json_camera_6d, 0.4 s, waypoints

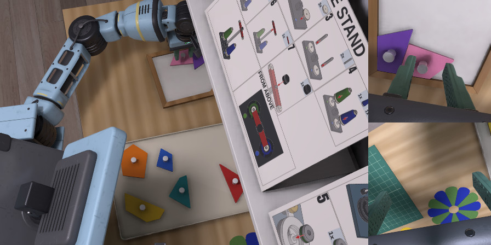R -56 357 1059, -6 41 91, -1 -91 41, 110. L -2 -227 1565, -5 41 91, -96 23 -16, 37. Base. Camera 1399, 6 -41 -91
{"right": {"position": [-0.056, 0.357, 1.059], "rotation": [-0.998, -0.012, -0.056, -0.012, -0.912, 0.410], "gripper": 0.110}, "left": {"position": [-0.002, -0.227, 1.565], "rotation": [0.272, 0.883, -0.383, -0.961, 0.228, -0.158], "gripper": 0.037}, "base": [0.000, 0.000, 0.000]}

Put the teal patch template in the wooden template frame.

{"right": {"position": [-0.056, 0.357, 1.059], "rotation": [-0.998, -0.012, -0.056, -0.012, -0.912, 0.410], "gripper": 0.110}, "left": {"position": [-0.004, -0.082, 1.500], "rotation": [0.128, 0.907, -0.402, -0.990, 0.093, -0.104], "gripper": 0.037}, "base": [0.000, 0.000, 0.000]}
